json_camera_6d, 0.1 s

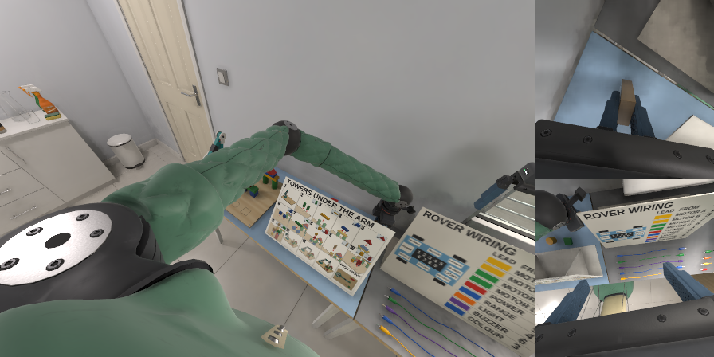R 568 84 417, 1 72 70, 84 38 -40, 110. L 504 217 841, 0 72 70, -35 66 -67, 17. Base. Head 33 44. Camera 1512, -1 -72 -70
{"right": {"position": [0.568, 0.084, 0.417], "rotation": [0.546, -0.587, 0.597, 0.838, 0.376, -0.396], "gripper": 0.110}, "left": {"position": [0.504, 0.217, 0.841], "rotation": [0.938, 0.239, -0.251, -0.346, 0.657, -0.670], "gripper": 0.017}, "base": [0.000, 0.000, 0.000], "head": [0.578, 0.767]}

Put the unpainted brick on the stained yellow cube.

{"right": {"position": [0.568, 0.084, 0.417], "rotation": [0.546, -0.588, 0.597, 0.838, 0.375, -0.397], "gripper": 0.110}, "left": {"position": [0.503, 0.212, 0.837], "rotation": [0.938, 0.239, -0.251, -0.346, 0.657, -0.670], "gripper": 0.008}, "base": [0.000, 0.000, 0.000], "head": [0.577, 0.767]}
